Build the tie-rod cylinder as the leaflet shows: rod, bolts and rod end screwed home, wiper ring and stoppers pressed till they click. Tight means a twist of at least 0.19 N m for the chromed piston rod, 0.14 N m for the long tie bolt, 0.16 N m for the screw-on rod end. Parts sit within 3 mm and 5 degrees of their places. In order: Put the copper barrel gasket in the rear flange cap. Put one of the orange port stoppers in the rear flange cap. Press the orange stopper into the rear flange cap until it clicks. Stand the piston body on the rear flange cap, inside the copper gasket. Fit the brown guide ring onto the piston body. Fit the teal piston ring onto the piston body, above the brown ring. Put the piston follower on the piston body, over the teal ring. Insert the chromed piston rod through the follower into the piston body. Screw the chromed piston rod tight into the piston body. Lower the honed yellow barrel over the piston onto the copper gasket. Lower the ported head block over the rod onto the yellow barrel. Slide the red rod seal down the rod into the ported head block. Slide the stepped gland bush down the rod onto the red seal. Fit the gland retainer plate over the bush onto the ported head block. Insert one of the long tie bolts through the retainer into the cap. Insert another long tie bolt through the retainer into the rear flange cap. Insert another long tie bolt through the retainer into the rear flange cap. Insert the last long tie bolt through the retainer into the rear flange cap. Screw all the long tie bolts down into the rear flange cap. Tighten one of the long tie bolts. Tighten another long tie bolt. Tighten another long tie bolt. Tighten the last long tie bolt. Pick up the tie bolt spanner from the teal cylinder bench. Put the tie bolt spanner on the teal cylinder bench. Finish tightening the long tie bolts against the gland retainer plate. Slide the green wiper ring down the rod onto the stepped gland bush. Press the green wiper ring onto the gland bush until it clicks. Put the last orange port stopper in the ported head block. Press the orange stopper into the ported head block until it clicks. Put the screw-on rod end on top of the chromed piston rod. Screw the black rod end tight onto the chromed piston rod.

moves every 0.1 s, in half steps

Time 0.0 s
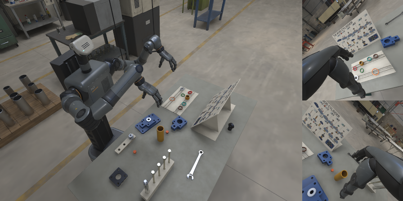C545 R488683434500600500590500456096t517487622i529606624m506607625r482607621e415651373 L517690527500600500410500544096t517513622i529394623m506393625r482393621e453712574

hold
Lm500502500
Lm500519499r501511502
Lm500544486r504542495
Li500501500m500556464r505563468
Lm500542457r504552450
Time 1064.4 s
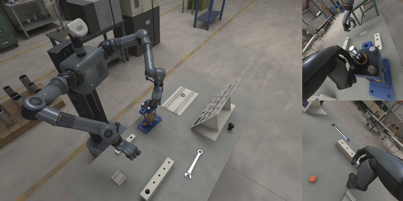C545 R456727366500600500591500460014t517526608i526567609m506544575r487541567e353638382 L491717454496600496516504599000t516464605i525444607m506456567r487459559e473640559

L505502503m500500497r500499498
hold
Lm500499498r500499499
Lr500499499
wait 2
L504502501497504496500t503491498i499510496
L502502502497506496500t504487495i499514493
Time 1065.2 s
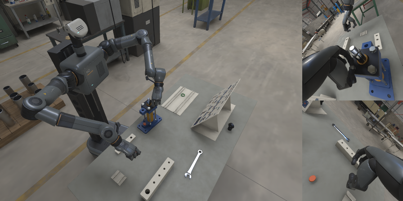C545 R456727366500600500591500460014t517526608i526567609m506544575r487541567e353638382 L492717454496600496517505598000t516464605i525444607m506455564r486457556e473640559

Lt504486494
Li499514492
L502502502499502496500t504486494
Li499514492
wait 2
L502502502499504496500
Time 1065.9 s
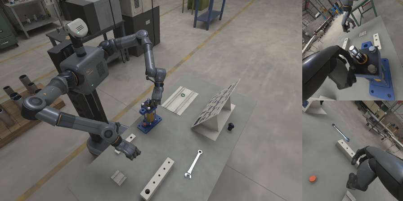C545 R456727366500600500591500460014t517526608i526567609m506544575r487541567e353638382 L492717454496600496518505598000t516463605i525444607m506455564r486457556e474641559

L502502502499506496500
hold
L502502502497504496500
hold
Lt503486494
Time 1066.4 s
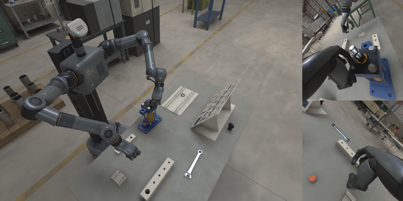C545 R456727366500600500591500460014t517526608i526567609m506544575r487541567e353638382 L492716454496600496521505598000t516463605i525444607m506455564r486457556e474642559

hold
L502502502499502496500
L502502502499504496500
L500502502497506496500
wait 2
L500502502500502498500
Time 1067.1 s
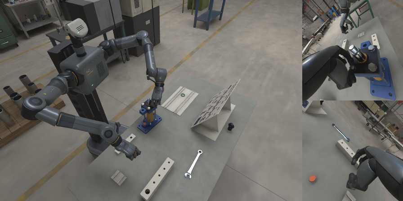C545 R456727366500600500591500460014t517526608i526567609m506544575r487541567e353638382 L492716454497600496523505597000t516463605i525443607m506455564r486457556e474642559

hold
hold
hold
hold
L498502502
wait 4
L498502502497506496500
L498502502497508496500
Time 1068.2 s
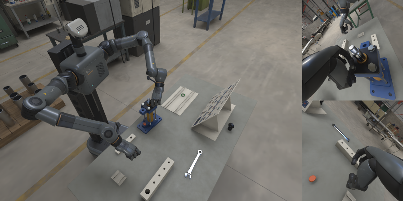C545 R456727366500600500591500460014t517526608i526567609m506544575r487541567e353638382 L492716454497600496525505597000t516463605i525443607m506455564r486457556e474643559

L498502502500506498500
hold
hold
L498502502497504496500
L498502502497508496500
